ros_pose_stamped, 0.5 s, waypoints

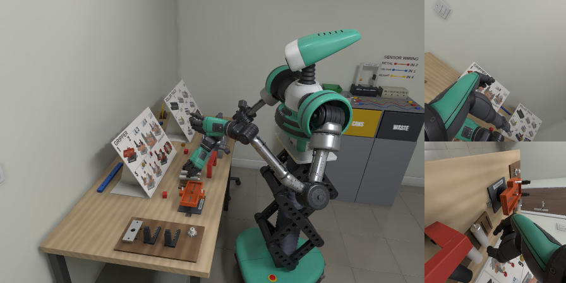R 524 -13 899, 58 -32 -75, 26 95 -20, 17, tips 15 24 124, 15 69 125, 6 43 74, -10 40 66, -21 39 59. L 460 78 1226, 9 -99 -10, -100 -9 -2, 96, tips 15 12 123, 21 -106 124, 4 -106 125, -13 -107 122, -28 -104 102. Base. Camera 629 1160 1686, -16 -87 -47, -99 16 3
right_pose: {position: {x: 0.5242, y: -0.0133, z: 0.8990}, orientation: {x: 0.089, y: 0.932, z: -0.139, w: 0.322}}
right_gripper: {position: 0.0167}
right_thumb: {thumb_x: 0.0153, thumb_y: 0.0245, thumb_z: 0.1239}
right_index: {index_x: 0.0153, index_y: 0.0693, index_z: 0.1249}
right_middle: {middle_x: 0.0062, middle_y: 0.0432, middle_z: 0.0741}
right_ring: {ring_x: -0.0101, ring_y: 0.0400, ring_z: 0.0657}
right_little: {little_x: -0.0212, little_y: 0.0387, little_z: 0.0594}
left_pose: {position: {x: 0.4605, y: 0.0778, z: 1.2259}, orientation: {x: 0.542, y: -0.508, z: 0.499, w: 0.446}}
left_gripper: {position: 0.0960}
left_thumb: {thumb_x: 0.0150, thumb_y: 0.0120, thumb_z: 0.1231}
left_index: {index_x: 0.0211, index_y: -0.1056, index_z: 0.1242}
left_middle: {middle_x: 0.0040, middle_y: -0.1062, middle_z: 0.1253}
left_ring: {ring_x: -0.0126, ring_y: -0.1069, ring_z: 0.1215}
left_little: {little_x: -0.0281, little_y: -0.1044, little_z: 0.1022}
base: {forward: 0.0000, left: 0.0000, turn_left: 0.000}

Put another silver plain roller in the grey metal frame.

right_pose: {position: {x: 0.5207, y: -0.0170, z: 0.8608}, orientation: {x: 0.088, y: 0.931, z: -0.139, w: 0.325}}
right_gripper: {position: 0.0173}
right_thumb: {thumb_x: 0.0154, thumb_y: 0.0243, thumb_z: 0.1240}
right_index: {index_x: 0.0151, index_y: 0.0691, index_z: 0.1256}
right_middle: {middle_x: 0.0062, middle_y: 0.0432, middle_z: 0.0742}
right_ring: {ring_x: -0.0102, ring_y: 0.0399, ring_z: 0.0657}
right_little: {little_x: -0.0208, little_y: 0.0384, little_z: 0.0597}
left_pose: {position: {x: 0.4605, y: 0.0778, z: 1.2258}, orientation: {x: 0.542, y: -0.508, z: 0.499, w: 0.446}}
